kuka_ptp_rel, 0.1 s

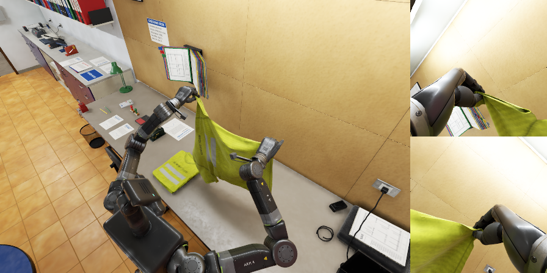R joints 85 42 -47 106 27 -73 47, 597 -209 651, 77 1 -64, 64 0 77, 0, tips 16 39 125, 21 51 126, 5 47 126, -12 46 122, -28 88 110. L joints 99 38 -47 94 32 -72 40, 597 221 764, 82 0 -57, -57 0 -82, 0, tips 12 -43 124, 22 -50 126, 3 -51 126, -12 -47 122, -27 -49 109. Torso joints 382. Base. Camera -106 -433 1359, 55 49 -68, 62 -78 -6

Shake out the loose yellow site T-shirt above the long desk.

; hold
